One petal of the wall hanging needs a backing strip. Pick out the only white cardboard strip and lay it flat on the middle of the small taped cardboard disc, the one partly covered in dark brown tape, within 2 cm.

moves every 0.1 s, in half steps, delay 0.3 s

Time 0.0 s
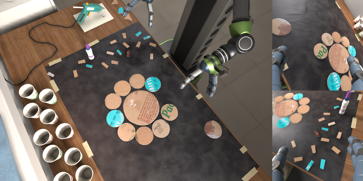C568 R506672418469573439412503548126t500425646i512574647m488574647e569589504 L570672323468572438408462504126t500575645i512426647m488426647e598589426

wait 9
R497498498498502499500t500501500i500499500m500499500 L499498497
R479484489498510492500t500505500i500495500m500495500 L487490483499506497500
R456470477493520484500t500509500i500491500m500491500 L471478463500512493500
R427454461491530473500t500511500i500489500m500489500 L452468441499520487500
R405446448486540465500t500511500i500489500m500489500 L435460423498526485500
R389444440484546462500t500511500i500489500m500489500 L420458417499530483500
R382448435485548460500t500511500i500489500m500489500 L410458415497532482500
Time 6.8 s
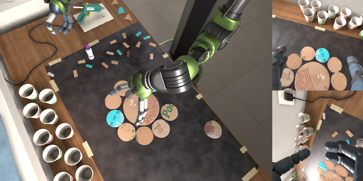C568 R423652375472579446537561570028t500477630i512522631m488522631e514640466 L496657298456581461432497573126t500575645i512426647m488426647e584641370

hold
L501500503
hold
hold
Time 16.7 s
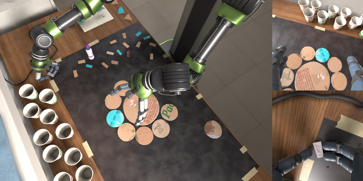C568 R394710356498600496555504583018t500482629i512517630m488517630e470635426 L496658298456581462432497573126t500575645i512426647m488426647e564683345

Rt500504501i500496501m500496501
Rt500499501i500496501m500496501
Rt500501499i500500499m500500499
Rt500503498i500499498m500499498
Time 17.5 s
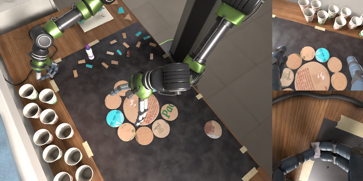C568 R394711356498600496555504583008t500487629i512511630m488511630e470636427 L496658298456581462432497573126t500575645i512426647m488426647e564683345

R507488507
R507480507
R506478506t500501500i500499499m500499499
hold
R504498505t500501501i500497500m500497500
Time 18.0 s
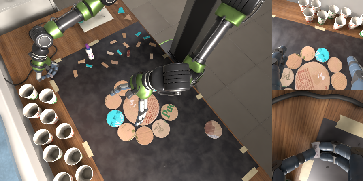C568 R394710356498600497555504583007t500488628i512512631m488511631e471639427 L496658298456581462432497573126t500575645i512426647m488426647e564683345

Rt500503502i500496501m500496501
Ri500496501m500496501
Rt500504501i500495500m500495500
Rt500501499i500499499m500499499
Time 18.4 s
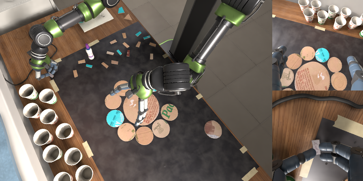C568 R394708356498600497555504583005t500489628i512511630m488510630e472643428 L496657298456581462432497573126t500575645i512426647m488426647e564683345

Rt500502498i500498499m500498499
Rt500499499i500502500m500502500
Rt500493500i500508500m500508500
Rt500487501i500513500m500514500
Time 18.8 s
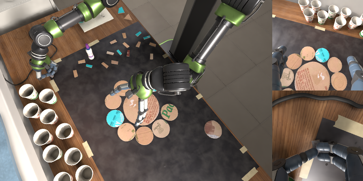C568 R394709356498600497555504583000t500492629i512506630m488506630e472642428 L496658298456581462432497573126t500575645i512426647m488426647e564683345

Rt500487501i500513500m500513500
hold
hold
hold
hold
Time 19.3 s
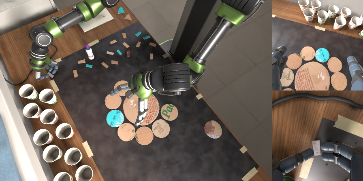C568 R394709356498600497555504583020t500480630i512518630m488518630e472642428 L496658298456581462432497573126t500575645i512426647m488426647e564683345

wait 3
R504496505 L501496503
Re500514500 Le493504493
Re502530501 Le488510485
Re502540501 Le486514482
R503496502e500538500 Le484516480
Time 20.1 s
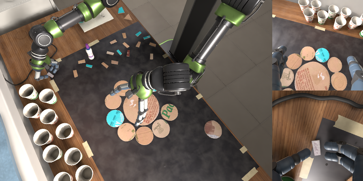C568 R394709356498600497555504583025t500478630i512521630m488521630e472642428 L496658298456581462432497573126t500575645i512426647m488426647e564683345

Re498530499 L502498501e485514483
R503498502 L502500501e489510488
hold
L501498503
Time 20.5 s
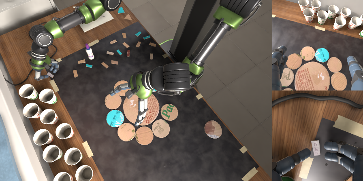C568 R394709356498600497555504583026t500478630i512521630m488521630e472650428 L496657298456581461432497573126t500575645i512426647m488426647e561686342

hold
hold
R501500503
R501504503
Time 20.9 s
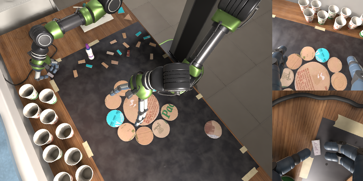C568 R394709356498600497555504583026t500478630i512521630m488521630e472652428 L496657298456581462432497573126t500575645i512426647m488426647e561686341

R501506503
R501506503
hold
hold
hold
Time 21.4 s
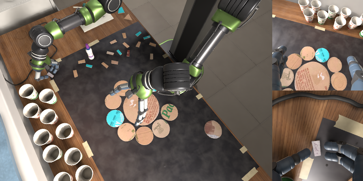C568 R394709356498600497555504583026t500478630i512521630m488521630e472651428 L496658298456581462432497573126t500575645i512426647m488426647e561686342

hold
hold
hold
R506498506
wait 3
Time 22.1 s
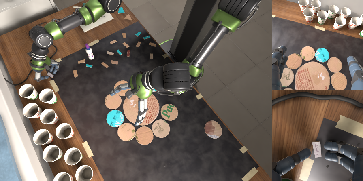C568 R394710356498600497555504583026t500478630i512521630m488521630e472650428 L496658298456581462432497573126t500575645i512426647m488426647e561686342

hold
hold
R503504502
R503510502
R503512502
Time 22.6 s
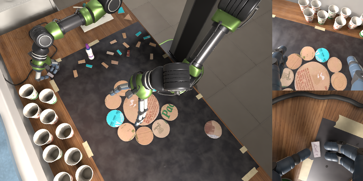C568 R394710356498600497555504583026t500478630i512521630m488521630e472651428 L496658298456581462432497573126t500575645i512426647m488426647e561686342

R504514505t500504500i500496500m500496500
R504514505t500505500
Ri500496501m500496501
R504512505t500504501i500496501m500496501
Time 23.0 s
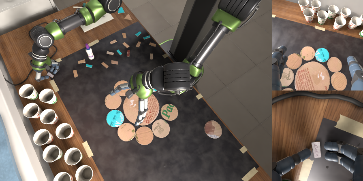C568 R394710356498600496555504583024t500479629i512520630m488520630e472651428 L496657298456581461432497573126t500575645i512426647m488426647e561686342

Rt500504501i500496501m500496501
R504510505t500504501i500496501m500496501
Rt500504501i500496501m500496501
Rt500504501i500496501m500496501
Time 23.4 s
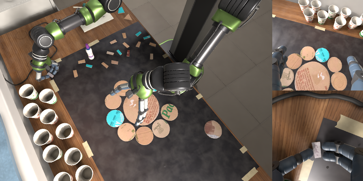C568 R394710356497600496555505583014t500484629i512515630m488515630e472650428 L496658298456581462432497573126t500575645i512426647m488426647e561686342

Rt500499500i500495500m500495500
Rt500501499i500499499m500499499
Rt500503498i500499499m500499499
hold
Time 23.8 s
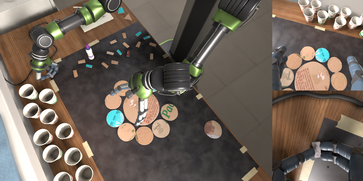C568 R394710356497600496555505583008t500487630i512512631m488512631e472650428 L496658298456581462432497573126t500575645i512426647m488426647e561686342

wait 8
R506508506
hold
R506506506
hold
hold
hold
hold
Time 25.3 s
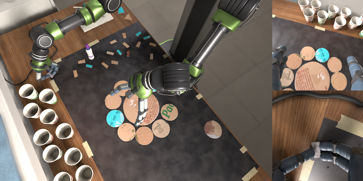C568 R394711356498600496555504583008t500486629i512511630m488511630e472650428 L496658298456581462432497573126t500575645i512426647m488426647e561686342

hold
R505504508
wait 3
R506504506
R506502506
R506496506
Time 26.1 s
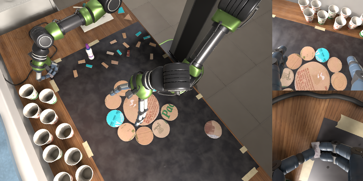C568 R394711356498600496555504583008t500486629i512511630m488511630e472650428 L496658298456581462432497573126t500575645i512426647m488426647e561686342

R506490506t500502500m500501500
R506482506m500499500
R504478505t500501500
R502482504
hold
R502494504
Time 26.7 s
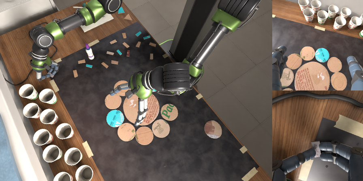C568 R394710356498600497555504583006t500488629i512511630m488511630e472652428 L495658298456581462432497573126t500575645i512426647m488426647e560686342

hold
hold
hold
R502496504
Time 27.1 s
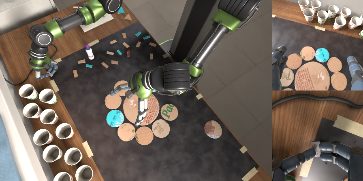C568 R394708356498600497555504583006t500488629i512511630m488511630e472652428 L496658298456581462432497573126t500575645i512426647m488426647e561686342

R502490504e498484499 L502500501e504498505
R502482504e498476499 Le506494509
R503472502e498464499 Le511490516
R503464502e498456499 Le513486520
R503456502e497448498 Le516482524
R502450504e497444498 Le519480526
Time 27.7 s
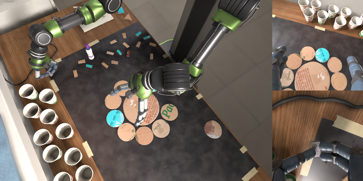C568 R394706356498600497555504583006t500488629i512511630m488511630e472650428 L496658298456581462432497573126t500575645i512426647m488426647e561686343

R502448504e498442499 Le520476529
R502446504e498440499 Le520474529
R502448504e498442499 Le521474527
R502452504e498444499 Le517474525
